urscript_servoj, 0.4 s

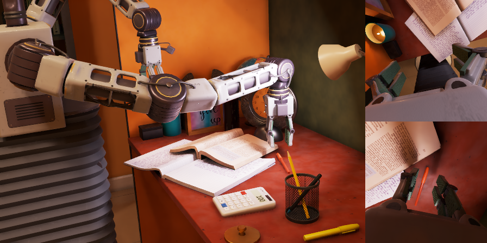R joints 67 19 -46 43 49 -95 -58, 763 -276 816, 1 0 -100, 95 -31 1, 45. L joints 149 7 -135 112 147 -53 60, 429 -10 989, 0 0 -100, 0 -100 0, 112. Torso joints 271. Camera 35 -1481 1318, 30 91 -29, 94 -34 -8
servoj([1.1698, 0.3232, -0.8115, 0.7471, 0.8553, -1.6575, -1.0176]) # right
rq_move(153) # right
servoj([2.6078, 0.1155, -2.3509, 1.9634, 2.5707, -0.9337, 1.0485]) # left
rq_move(0) # left
set_torso([0.271])

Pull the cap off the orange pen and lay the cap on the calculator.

servoj([1.1484, 0.3008, -0.8163, 0.6973, 0.8427, -1.6042, -1.0337]) # right
rq_move(196) # right
